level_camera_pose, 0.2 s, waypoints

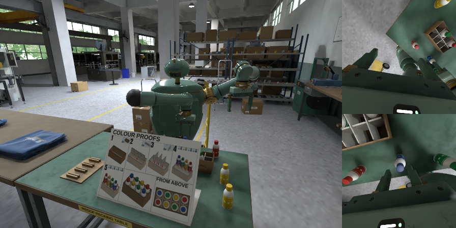R 82 454 1001, 0 100 -1, -94 0 33, 45. L 373 284 948, 0 100 0, -99 0 -17, 110. Base. Camera 1432, 0 31 95, 100 1 0
R521613500500600499406500533045 L593571487500600500401500483110 B500500500

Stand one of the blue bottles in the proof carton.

R520618502500600500406500533045
